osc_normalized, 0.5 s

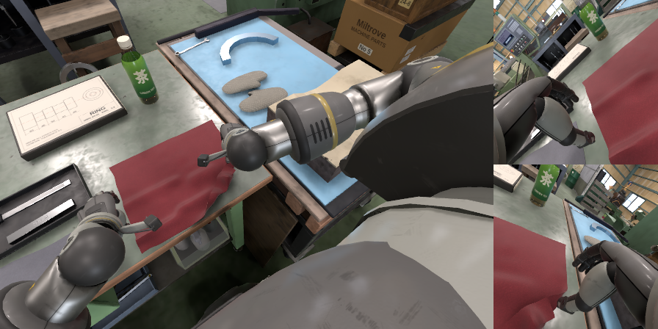R 512 -210 825, 21 4 -98, 87 -45 17, 52, tips 12 7 104, 18 72 105, 3 72 105, -10 72 102, -23 74 92. L 496 73 829, 22 0 -98, -98 0 -22, 52, tips 13 -7 105, 17 -72 105, 3 -72 105, -10 -72 102, -23 -74 92. Camera 190 -41 1307, 44 -32 -84, -59 -81 0

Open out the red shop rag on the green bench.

[0.285, -0.086, -0.046, -0.090, 0.201, 0.484, -0.30, 0.000, 0.000, 0.000, 0.000, 0.000, 0.000, 0.000, 0.000, 0.000, 0.000, 0.000, 0.000, 0.000, 0.000, 0.000, 0.383, -0.035, -0.048, 0.001, 0.230, 0.001, -0.31, 0.000, 0.000, 0.000, 0.000, 0.000, 0.000, 0.000, 0.000, 0.000, 0.000, 0.000, 0.000, 0.000, 0.000, 0.000]
